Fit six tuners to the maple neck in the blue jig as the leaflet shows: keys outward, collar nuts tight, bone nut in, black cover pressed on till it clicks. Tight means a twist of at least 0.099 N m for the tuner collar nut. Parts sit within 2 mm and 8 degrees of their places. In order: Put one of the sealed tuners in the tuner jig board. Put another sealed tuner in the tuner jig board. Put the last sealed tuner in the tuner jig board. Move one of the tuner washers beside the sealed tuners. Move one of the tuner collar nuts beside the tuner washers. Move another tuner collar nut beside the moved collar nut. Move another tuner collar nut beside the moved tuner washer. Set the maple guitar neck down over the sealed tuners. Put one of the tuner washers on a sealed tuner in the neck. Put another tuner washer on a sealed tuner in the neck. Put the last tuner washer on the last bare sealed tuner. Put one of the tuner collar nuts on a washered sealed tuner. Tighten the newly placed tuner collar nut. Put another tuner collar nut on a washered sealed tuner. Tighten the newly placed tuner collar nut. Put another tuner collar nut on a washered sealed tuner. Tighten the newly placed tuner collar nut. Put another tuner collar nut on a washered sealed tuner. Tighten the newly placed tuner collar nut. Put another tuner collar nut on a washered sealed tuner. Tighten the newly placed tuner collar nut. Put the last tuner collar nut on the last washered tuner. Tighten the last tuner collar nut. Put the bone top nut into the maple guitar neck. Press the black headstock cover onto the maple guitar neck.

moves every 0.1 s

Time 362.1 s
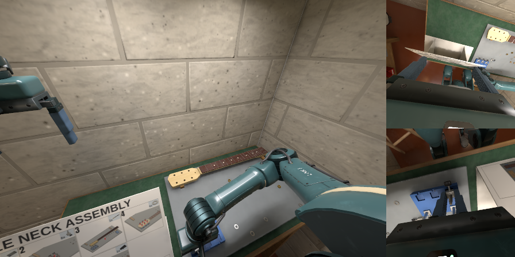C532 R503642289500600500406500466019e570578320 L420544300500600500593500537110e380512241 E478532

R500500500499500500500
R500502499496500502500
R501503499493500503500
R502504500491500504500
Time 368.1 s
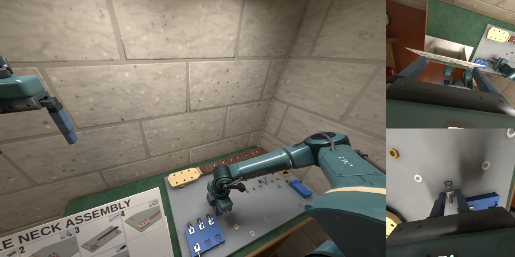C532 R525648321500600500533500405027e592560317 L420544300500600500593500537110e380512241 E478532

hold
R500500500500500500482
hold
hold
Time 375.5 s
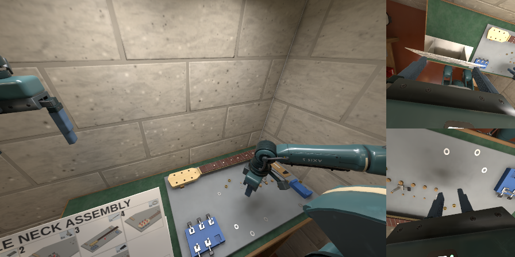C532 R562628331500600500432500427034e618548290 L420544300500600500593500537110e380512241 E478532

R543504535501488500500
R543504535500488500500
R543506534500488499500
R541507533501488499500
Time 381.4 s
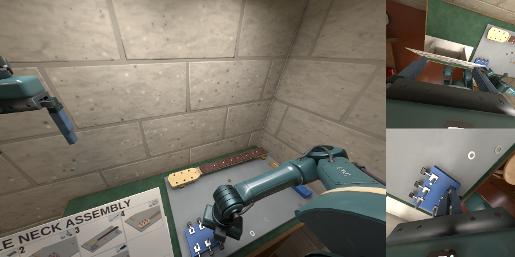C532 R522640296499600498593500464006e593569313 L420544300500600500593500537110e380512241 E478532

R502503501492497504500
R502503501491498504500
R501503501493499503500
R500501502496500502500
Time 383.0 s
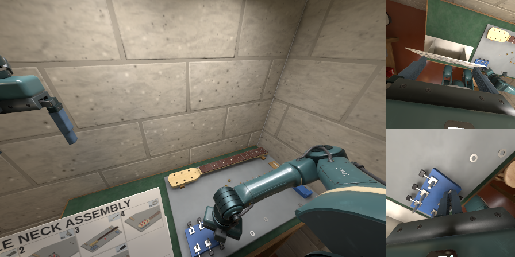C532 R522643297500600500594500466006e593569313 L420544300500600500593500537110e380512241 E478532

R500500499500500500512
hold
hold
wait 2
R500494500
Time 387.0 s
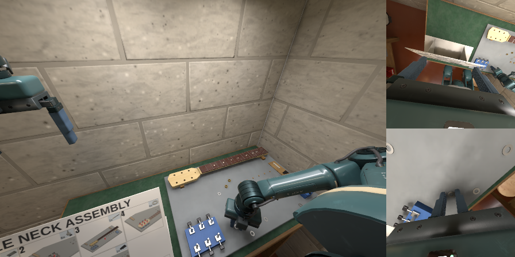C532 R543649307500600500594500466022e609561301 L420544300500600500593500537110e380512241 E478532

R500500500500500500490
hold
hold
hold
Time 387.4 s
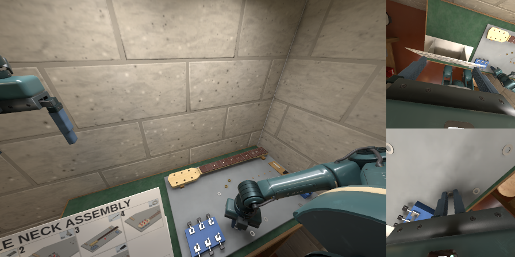C532 R543649307500600500594500466014e609561301 L420544300500600500593500537110e380512241 E478532

hold
R500500500500500500497
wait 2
R500495501
R498489503
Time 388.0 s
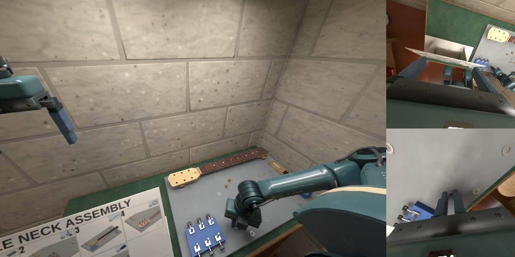C532 R543648307500600500594500466014e609560301 L420544300500600500593500537110e380512241 E478532

R490486511
R481488519
R475493526
R474499529
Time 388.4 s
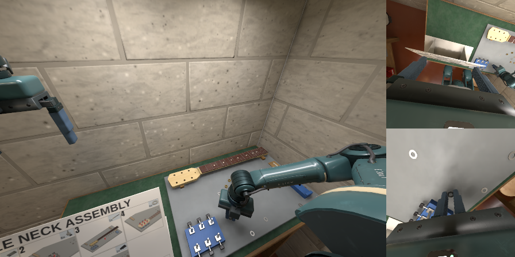C532 R536644314500600500594500465014e605561305 L420544300500600500593500537110e380512241 E478532

R478504525
R483507519
R489509511
R495509505
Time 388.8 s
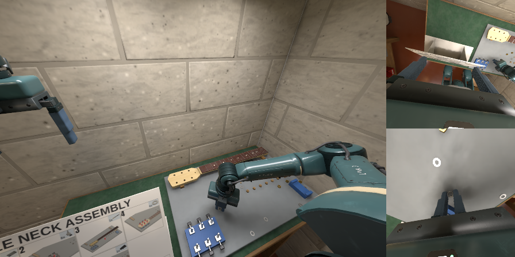C532 R529646322500600499594500465014e598565311 L420544300500600500593500537110e380512241 E478532

R499506501
hold
hold
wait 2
R500502500
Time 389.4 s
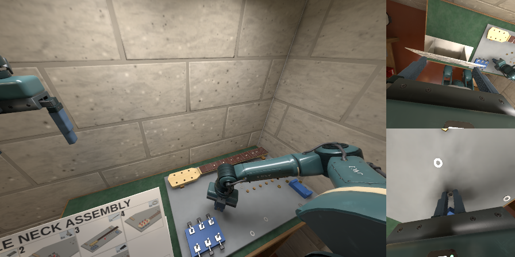C532 R528648322500600500594500465014e597566311 L420544300500600500593500537110e380512241 E478532

R500504500
R500504500
R500504500
R500504500
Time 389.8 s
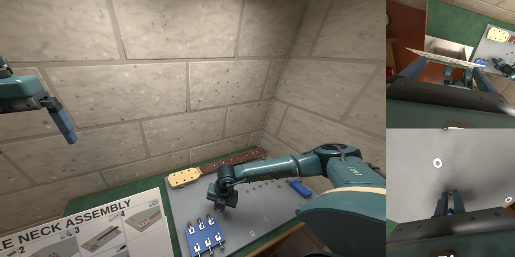C532 R528649322500600500594500465014e597566311 L420544300500600500593500537110e380512241 E478532

R500500500
hold
hold
hold
hold
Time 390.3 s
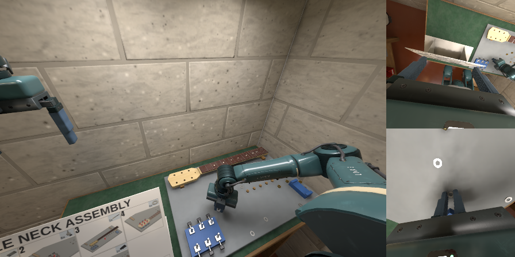C532 R528649322500600500594500465014e597566311 L420544300500600500593500537110e380512241 E478532

hold
R500500500500500500509
hold
hold
hold
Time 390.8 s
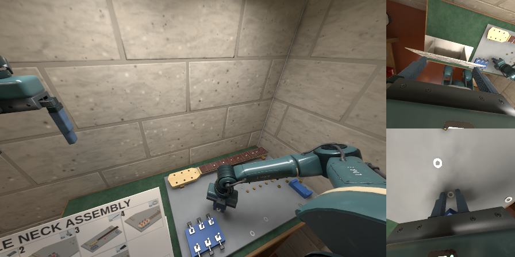C532 R528649322500600500594500465023e597566311 L420544300500600500593500537110e380512241 E478532

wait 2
R501494500
R503488501500502500500
R511481504500508500500
R520478508500515500500
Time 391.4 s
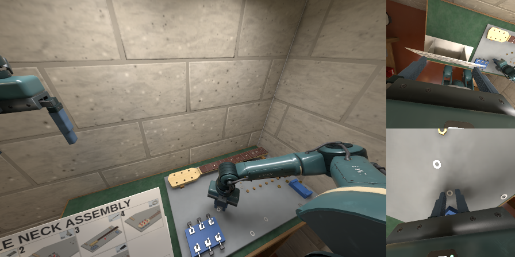C532 R530644323500600500592500461023e599564310 L420544300500600500593500537110e380512241 E478532

R534478513500525499500
R543481516500533499500
R549486517499537500500
R551489518499538500500
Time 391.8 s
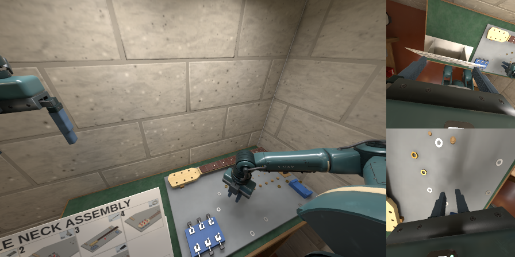C532 R547636329500600500567500426023e611556300 L420544300500600500593500537110e380512241 E478532

R553492519500539500500
R553494519500539500500
R553495519500539500500
R553496520500539499500
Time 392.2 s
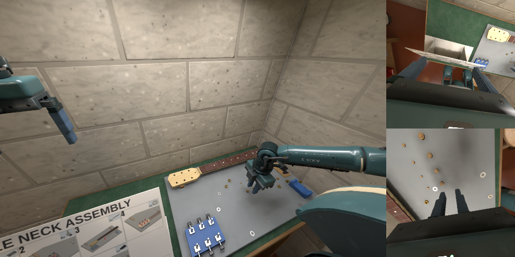C532 R569633336500600500517500401023e619548289 L420544300500600500593500537110e380512241 E478532

R553498519500539499500
R553500519500539500500
R553501519500539500500
R554501520500539500500
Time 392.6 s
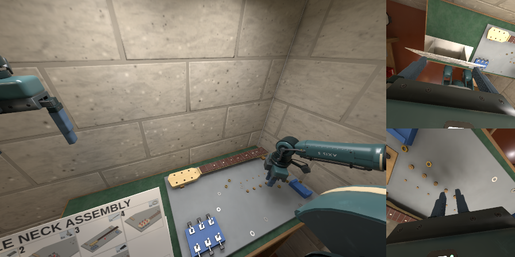C532 R592632344500600500461500408023e622545284 L420544300500600500593500537110e380512241 E478532

R553503519500538500500
R552505518500538499500
R546507516500534499500
R540507515500530499500
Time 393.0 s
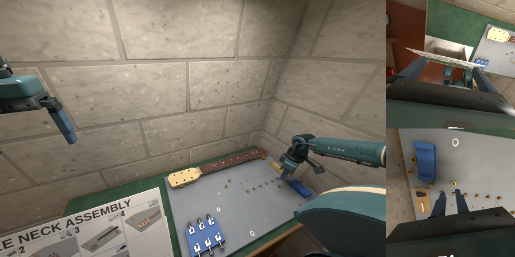C532 R613634351500600500419500441023e621546285 L420544300500600500593500537110e380512241 E478532

R532509512500523500500
R524510509500517500500
R514511505500510499500
R506509502500505499500
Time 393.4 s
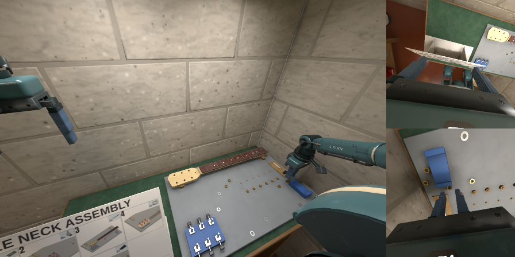C532 R623638354500600500406500465023e619549288 L420544300500600500593500537110e380512241 E478532

R502506500
hold
hold
hold
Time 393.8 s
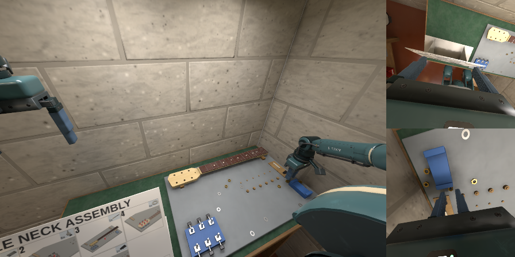C532 R623639355500600500406500466023e619549289 L420544300500600500593500537110e380512241 E478532

R501502499500500500503
R501505499
R501508499500500500496
R500510500
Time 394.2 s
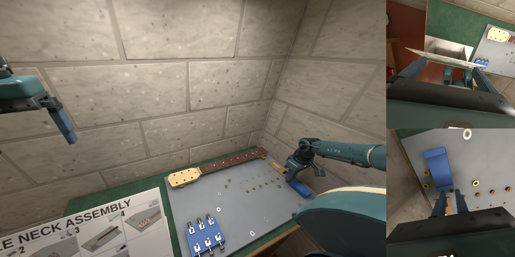C532 R624642354500600500406500466022e619550289 L420544300500600500593500537110e380512241 E478532

R499510500
R499509500
hold
hold
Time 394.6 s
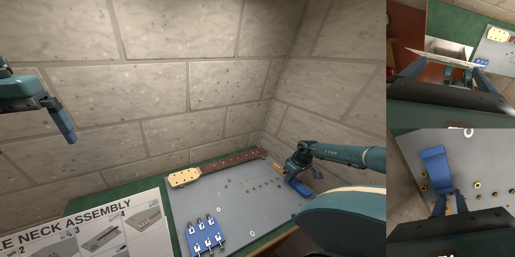C532 R624645354500600500406500466022e618551290 L420544300500600500593500537110e380512241 E478532

R500500500
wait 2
R500502500
R500505500
R500506500
R500506500
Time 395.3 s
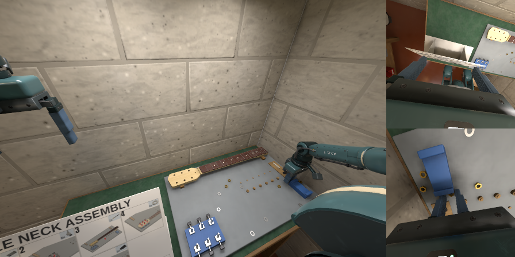C532 R624646354500600500406500466022e617552291 L420544300500600500593500537110e380512241 E478532

R500505500
R500506500
R500506500
R500506499
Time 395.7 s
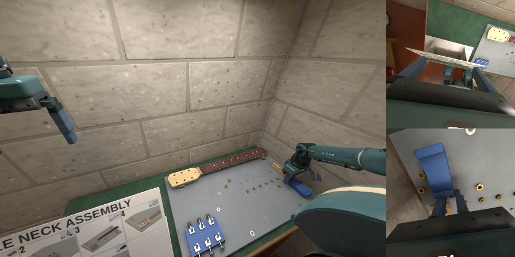C533 R625649353500600500406500466022e619554291 L422545298500600500593500538110e382513239 E478532

R500500500
hold
hold
hold
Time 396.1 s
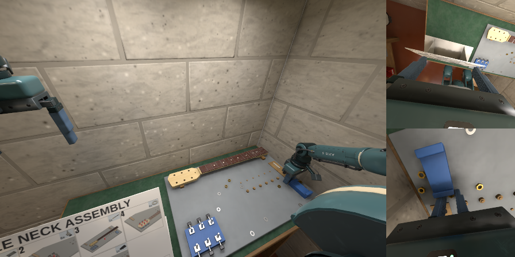C532 R624648354500600500406500466022e617553292 L420544300500600500593500537110e380512241 E478532

hold
hold
R500500499500500500487
hold
hold
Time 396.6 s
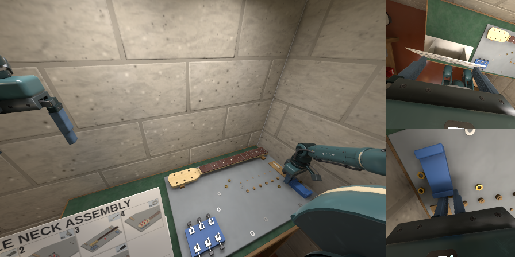C532 R624648354500600500406500466013e617553292 L420544300500600500593500537110e380512241 E478532

R501500500500500500495
hold
hold
R500500500500500500504
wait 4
R500493500
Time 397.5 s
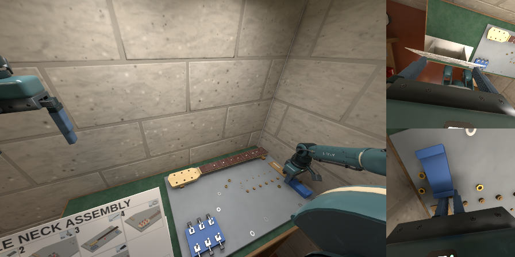C532 R624648354500600500406500466012e617553292 L420544300500600500593500537110e380512241 E478532

R499485500
R499474500
R494467499
R480466494
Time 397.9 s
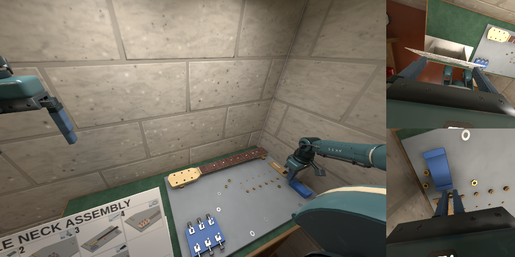C532 R623638354500600500406500466012e619548288 L420544300500600500593500537110e380512241 E478532

R463471488
R452480484500500501500
R448488482
R445495481
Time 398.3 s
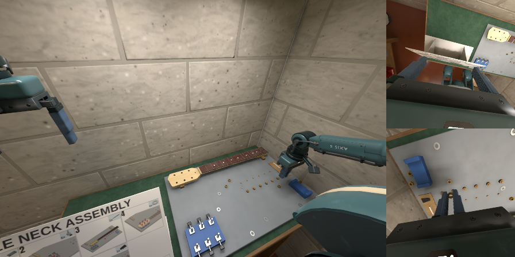C532 R605629348500600500406501466012e622543282 L421544300500600500593500537110e380512241 E478532

R445499481
R445503481
R445507482
R447512483
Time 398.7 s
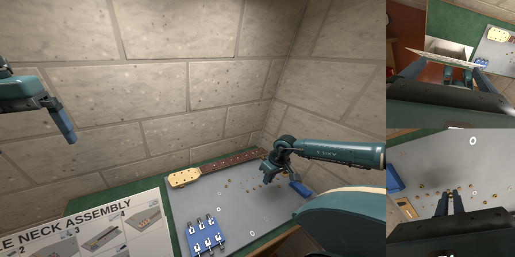C532 R582630341501600500406501466012e621545285 L420544300500600500593500537110e380512241 E478532

R450516483
R457521484
R466524488500500501500
R476525492
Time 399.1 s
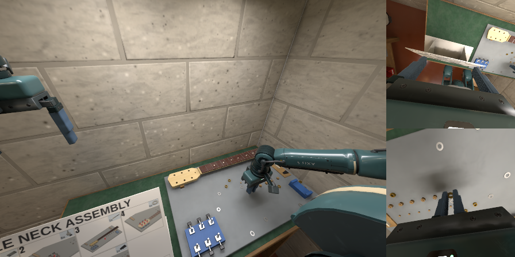C532 R564639335501600500406501466012e617553292 L420544300500600500593500537110e380512241 E478532

R486523495
R494518497
R498513499e496504505
Re497500504
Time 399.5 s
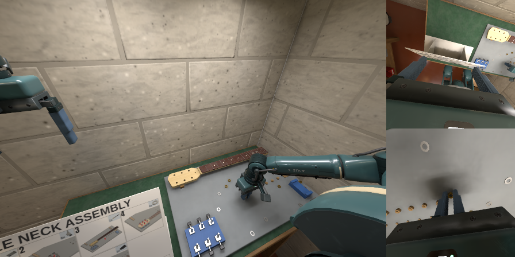C532 R560647334500600500406500466012e614557295 L420544300500600500593500537110e380512241 E478532

R500502501
hold
hold
hold
R500501500
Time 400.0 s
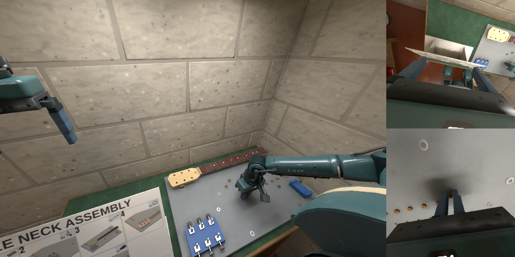C532 R560647334500600500406500466012e614557296 L420544300500600500593500537110e380512241 E478532

R500503500
R500504500
R500504499
R500504499
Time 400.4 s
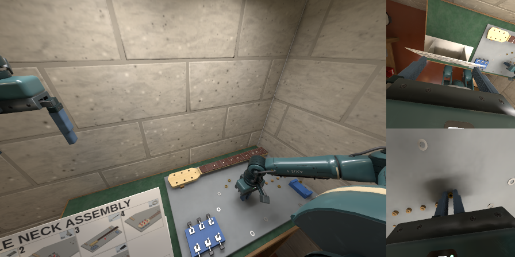C532 R560649334500600501406500466012e614557296 L420544300500600500593500537110e380512241 E478532

R500504500
R500500500
hold
hold
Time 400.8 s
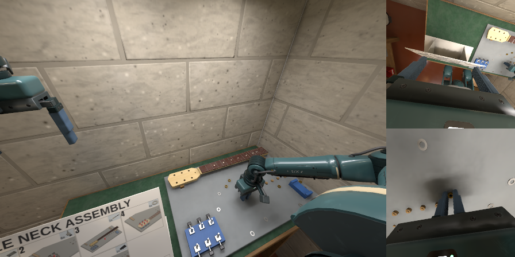C532 R560649334500600500406500466012e614557296 L420544300500600500593500537110e380512241 E478532

hold
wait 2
R500500500500500500514
R500500500500500500511
hold
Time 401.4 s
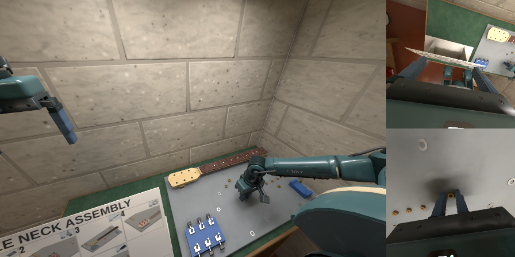C532 R560649334500600500406500466023e614557296 L420544300500600500593500537110e380512241 E478532

hold
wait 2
R500494500
R502488500500499500500
R508481502500495500500
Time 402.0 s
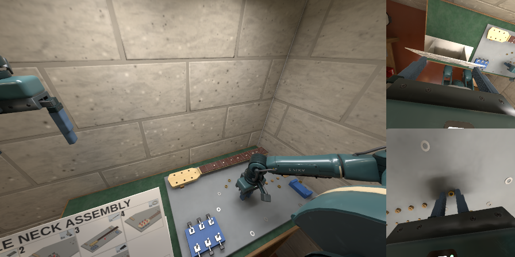C532 R561645334500600500406500465023e614556295 L420544300500600500593500537110e380512241 E478532

R517477505500490500500
R531477509500482500500
R542481511500475500500
R549487513500471500500
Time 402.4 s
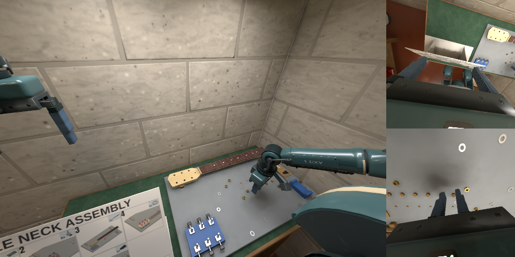C532 R575636337500600500420500440023e619549289 L421544300500600500593500537110e380512241 E478532

R551491514500469500500
R553494514500469499500
R554496514501468499500
R553498514501468500500
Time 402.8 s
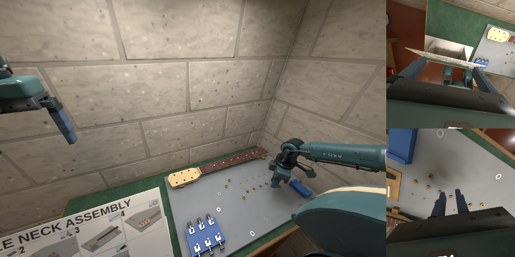C532 R597634343500600500454500411023e622544283 L420544300500600500593500537110e380512241 E478532

R554500514500467500500
R553501514500468499500
R553503514501468499500
R552506513501468499500
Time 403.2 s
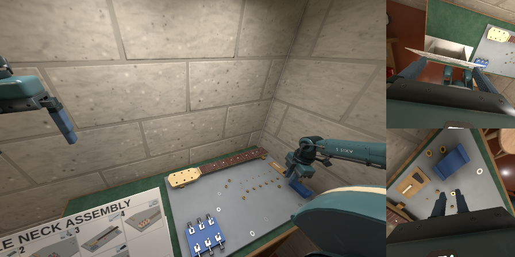C532 R619634348500600500497500400023e622543282 L420544300500600500593500537110e380512241 E478532

R551508512500469499500
R545510512500472499500
R538512510500477499500
R529514507500482499500
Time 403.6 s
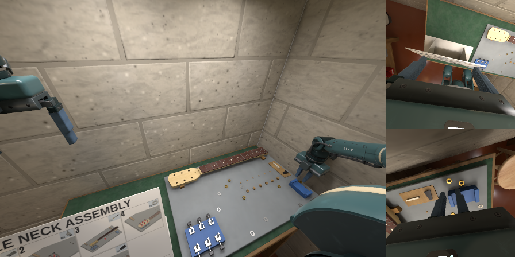C532 R636639352500600500533500406023e620549287 L420544300500600500593500537110e380512241 E478532

R521514505500487499500
R511513503500493499500
R504510501
R501506500500499500500
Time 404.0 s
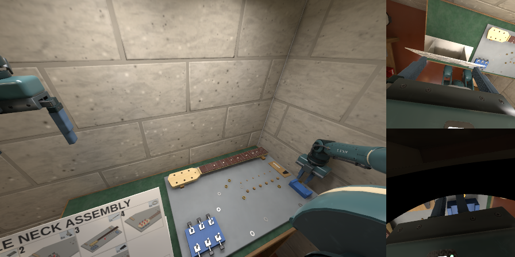C532 R640643353500600500542500409023e617553291 L420544300500600500593500537110e380512241 E478532

hold
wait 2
R500501501500500500503
R499503501
R498505502
